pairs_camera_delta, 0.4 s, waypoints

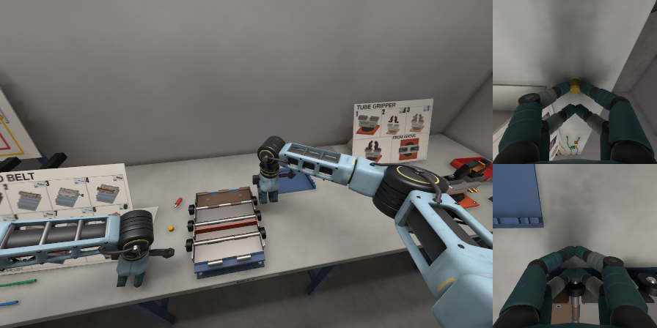R 73 127 653, 0 75 66, 16 65 -74, 0, tips 19 -5 130, 19 6 131, -19 6 130, -19 -5 131. L -320 307 506, -37 74 56, 17 65 -74, 11, tips 18 14 130, 19 -13 130, -19 -5 128, -19 7 128. Base. Camera 588, 0 -75 -66

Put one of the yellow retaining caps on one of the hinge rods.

R: position x=+0 y=+0 z=+0 thumb thumb_x=+0 thumb_y=+7 thumb_z=-3 index index_x=+0 index_y=-12 index_z=-6 middle middle_x=+0 middle_y=-12 middle_z=-6 ring ring_x=+0 ring_y=+12 ring_z=-6 | L: position x=+1 y=-2 z=-2 grip=+9 thumb thumb_x=+0 thumb_y=+5 thumb_z=+0 index index_x=+0 index_y=-5 index_z=+0 middle middle_x=+0 middle_y=-5 middle_z=+0 ring ring_x=+0 ring_y=+5 ring_z=+0 | base forward=+0 left=+0 turn_left=+0.0
